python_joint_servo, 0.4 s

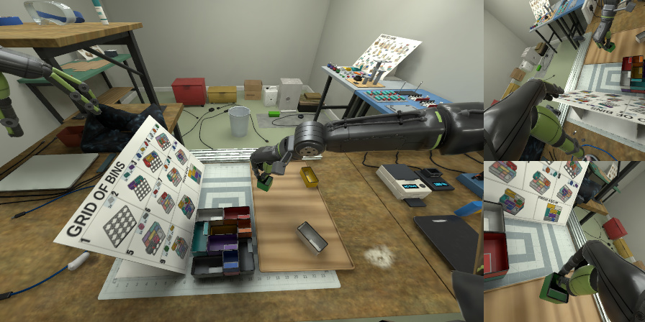R joints 114 41 -121 116 81 -35 30, 456 -76 129, 1 1 -100, 65 76 1, 0, tips 15 40 125, 16 52 126, 6 44 67, -10 40 59, -21 40 53. L joints 95 68 -43 96 108 -104 -8, 397 337 387, 0 0 -100, -69 72 0, 96, tips 15 12 123, 21 -106 124, 4 -106 125, -13 -107 122, -28 -104 102. Torso joints 469. Base. Camera 105 -1 542, 72 -3 -69, -4 -100 0
right.servo_j([1.996, 0.723, -2.109, 2.020, 1.422, -0.613, 0.531])
right.gripper.move(0.000)
right.move_thumb(0.015, 0.040, 0.125)
right.move_index(0.016, 0.052, 0.126)
right.move_middle(0.006, 0.044, 0.067)
right.move_ring(-0.010, 0.040, 0.059)
right.move_little(-0.021, 0.040, 0.053)
left.servo_j([1.664, 1.181, -0.754, 1.674, 1.885, -1.822, -0.133])
left.gripper.move(0.096)
left.move_thumb(0.015, 0.012, 0.123)
left.move_index(0.021, -0.106, 0.124)
left.move_middle(0.004, -0.106, 0.125)
left.move_ring(-0.013, -0.107, 0.122)
left.move_little(-0.028, -0.104, 0.102)
torso.move(0.469)
base.move(0.000, 0.000, 0.000)

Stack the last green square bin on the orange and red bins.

right.servo_j([1.973, 0.627, -1.923, 2.308, 1.048, -1.110, 1.465])
right.move_thumb(0.016, 0.049, 0.121)
right.move_index(0.018, 0.044, 0.123)
right.move_middle(0.006, 0.045, 0.065)
right.move_ring(-0.011, 0.041, 0.058)
left.servo_j([1.663, 1.182, -0.754, 1.674, 1.885, -1.822, -0.134])
